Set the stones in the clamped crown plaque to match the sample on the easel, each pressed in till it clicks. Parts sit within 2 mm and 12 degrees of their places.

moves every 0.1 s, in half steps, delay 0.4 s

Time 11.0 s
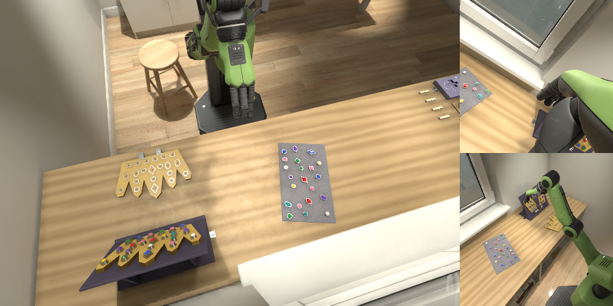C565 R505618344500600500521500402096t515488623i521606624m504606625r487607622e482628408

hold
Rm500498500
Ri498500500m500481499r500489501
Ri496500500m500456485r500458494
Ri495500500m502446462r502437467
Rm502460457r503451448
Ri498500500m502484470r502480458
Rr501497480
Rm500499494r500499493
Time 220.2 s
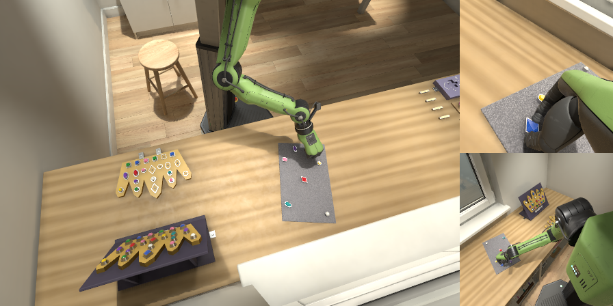C565 R582717351516598510545502411006t515532625i516562625m506544570r490541561e495648390

R448466473499510486500
R427476461501512484500m500501498r500501499
R419488453503512488500
R415496448506512491500
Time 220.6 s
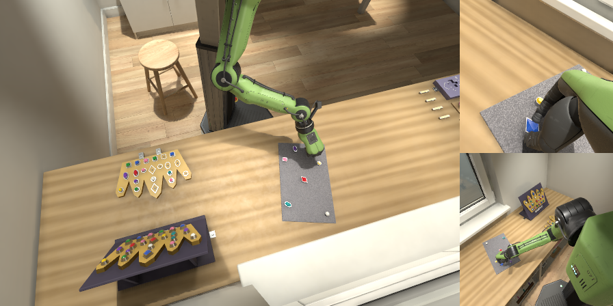C565 R582712350516598509544500410006t515532625i516562625m506544567r490541558e491645388

R414498446507512493500
R413500445509512496500
R413502445510512497500
R414504446510510500500
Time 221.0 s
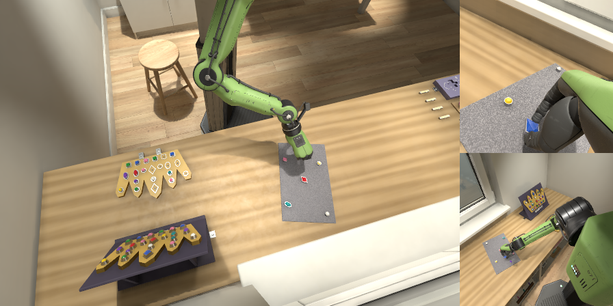C565 R564708340528596508535498406007t515532625i516562625m506545564r490542557e477631376

R412502447511510502500
R411498448511512502500
R411498448512514503500
R409498452512514503500
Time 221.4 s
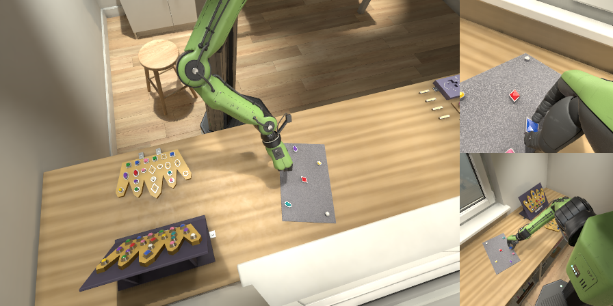C565 R548708330531594512528503404007t515532625i516562625m506545564r490542557e471615366

R408496455514514505500
R409494460514514505500
R411496466511514505500
R414498473509514506500
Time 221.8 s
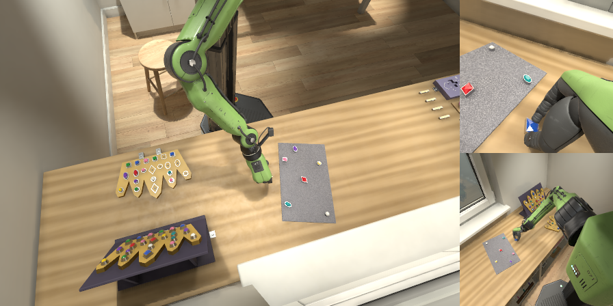C565 R527708318531593518518513403007t515532625i516562625m506545564r490542557e470603359

R416498477508514504500
R415498482506514505500
R415500485506514505500
R415500488504516505500
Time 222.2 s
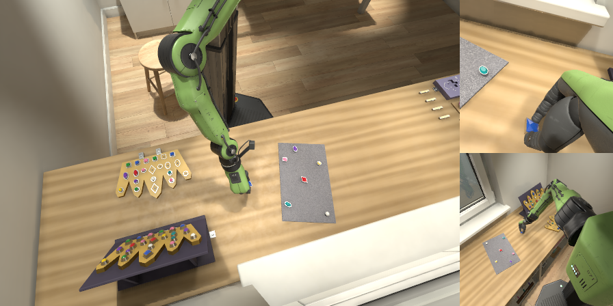C565 R508707311530593523508522403007t515532625i516562625m506545564r490542557e470596356

R416498489502516503500
R416498489501516504500
R414498491499518506500
R414498491497520507500
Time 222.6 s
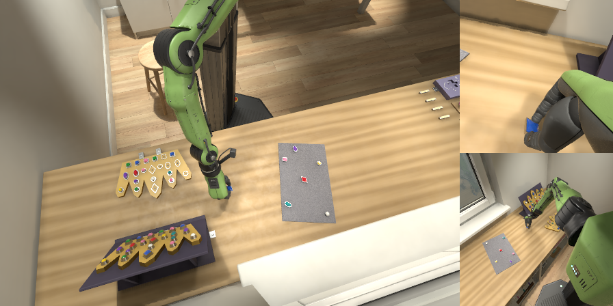C565 R490707307530592524496526404007t515532625i516562625m506545564r490542557e467595357

R410496491495520506500
R406496494493520507500t502509497
R403496496493522510500
R403494499491524511500
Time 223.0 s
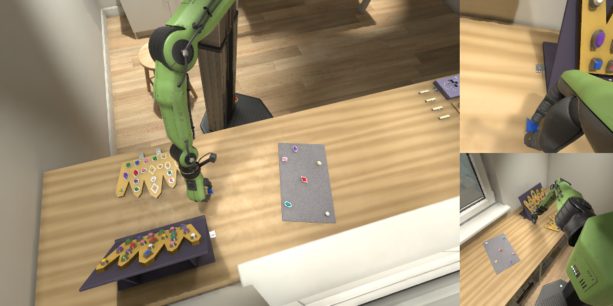C565 R474707305530593521485526405007t515532625i516562625m506545564r490542557e464597361

R402494504491524511500
R403498513491526511500t501507498
R404502525492528513500
R414504535492526513500
